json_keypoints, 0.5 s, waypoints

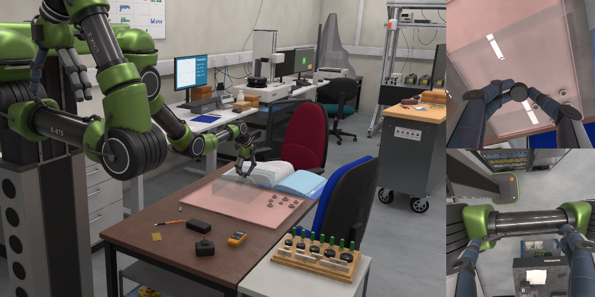R 252 -227 1431, 0 0 -100, 100 0 0, 126, tips 0 -75 146, 12 74 147, -12 74 147. L 175 885 880, -3 -4 -100, 46 88 -5, 20, tips 0 18 144, 12 -18 147, -12 -18 147. Base. Camera 978 -837 1586, -45 84 -29, 88 48 3
{"right": {"points": [252.4, -226.8, 1551.3, 179.1, -227.2, 1431.4, 325.2, -227.2, 1431.1], "thumb": [0.0, -74.9, 145.6], "index": [11.5, 73.6, 146.7], "middle": [-11.5, 73.6, 146.7]}, "left": {"points": [178.1, 889.6, 999.9, 184.2, 902.5, 879.1, 165.8, 867.4, 881.0], "thumb": [0.0, 18.5, 144.4], "index": [11.5, -18.3, 146.6], "middle": [-11.5, -18.4, 146.5]}, "base": [0.0, 0.0, 0.000]}

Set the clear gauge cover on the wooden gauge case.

{"right": {"points": [252.6, -227.8, 1551.1, 179.1, -228.1, 1431.3, 325.2, -228.1, 1430.8]}, "left": {"points": [262.5, 770.9, 1119.3, 266.6, 775.4, 998.8, 248.1, 758.4, 1000.2], "thumb": [0.0, -5.6, 133.4], "index": [11.5, 2.9, 138.3], "middle": [-11.5, 2.5, 137.5]}}
